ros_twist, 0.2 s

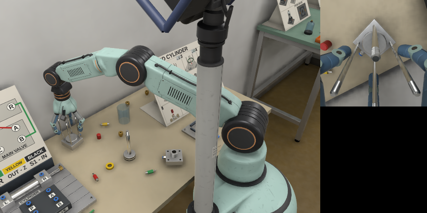R 592 334 80, 0 0 -100, 83 56 0, 67, tips 0 -48 147, 44 25 147, -23 13 147. Base. Camera -405 609 916, 64 -47 -61, -60 -80 0

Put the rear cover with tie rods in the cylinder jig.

twist: {linear: {x: 0.000, y: 0.000, z: 0.000}, angular: {x: 0.00, y: 0.00, z: 0.00}}
gripper: {position: 0.064}
thumb: {thumb_x: 0.000, thumb_y: 0.000, thumb_z: 0.000}
index: {index_x: 0.000, index_y: 0.000, index_z: 0.000}
middle: {middle_x: 0.015, middle_y: -0.008, middle_z: 0.000}
cmd_vel: {linear: {x: 0.000, y: 0.000}, angular: {z: 0.00}}
